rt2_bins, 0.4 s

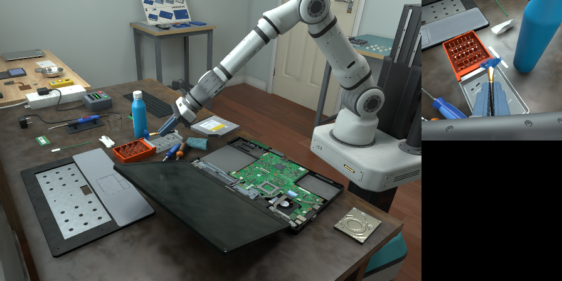R 754 -156 44, 72 -12 -68, -16 -99 0, 6. Base. Camera 1002 771 546, -36 -79 -49, -91 40 2

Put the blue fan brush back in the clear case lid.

0 128 128 127 128 128 128 255 128 128 128
